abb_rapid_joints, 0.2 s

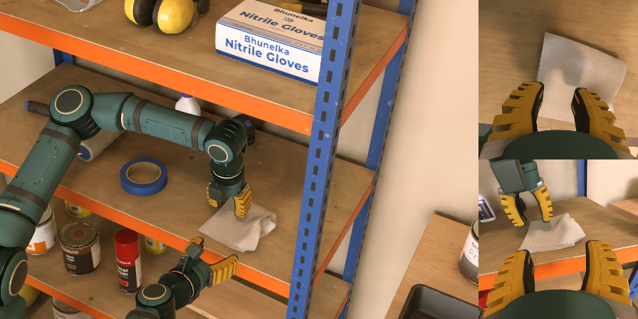R joints -14 84 60 90 3 -14 100, 403 452 986, 8 99 -14, 100 -8 0, 62. L joints 106 45 101 97 -72 90 -94, 361 587 998, 0 14 -99, 100 -1 0, 38. Torso joints 11. Camera 859 -380 2006, -35 70 -63, 88 47 4
T_ROB_R: MoveAbsJ [-14.0,84.0,59.9,90.2,2.9,-14.3,99.8], vmax, fine, tool0;
T_ROB_R: g_MoveTo 61.8;
T_ROB_L: MoveAbsJ [105.7,44.6,100.6,97.5,-71.8,90.3,-94.2], vmax, fine, tool0;
T_ROB_L: g_MoveTo 38.2;
Set_torso [11.4];

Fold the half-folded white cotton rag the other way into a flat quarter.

T_ROB_R: MoveAbsJ [-13.9,84.1,59.9,90.3,2.8,-14.4,99.8], vmax, fine, tool0;
T_ROB_R: g_MoveTo 60.2;
T_ROB_L: MoveAbsJ [101.1,43.6,100.1,98.1,-70.9,91.6,-89.7], vmax, fine, tool0;
T_ROB_L: g_MoveTo 36.6;
Set_torso [12.4];
